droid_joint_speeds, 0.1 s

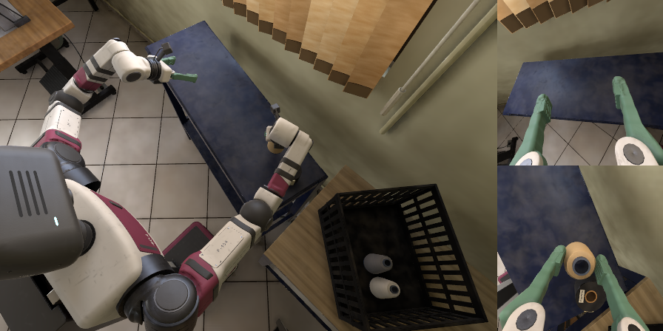R joints 59 5 49 -158 83 -26, 622 -25 1078, 32 27 -91, 65 -76 0, 47. L joints 22 63 104 -128 70 21, 536 356 1189, 76 1 -65, 2 -100 0, 100. Torso joints 909. Camera 240 -269 1915, 26 27 -93, 70 -71 -1

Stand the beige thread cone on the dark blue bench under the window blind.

[0.08, -0.10, -0.57, -0.06, -0.39, -0.11, 0.70, 0.00, 0.01, 0.00, 0.01, -0.01, 0.00, 0.00, 0.000]
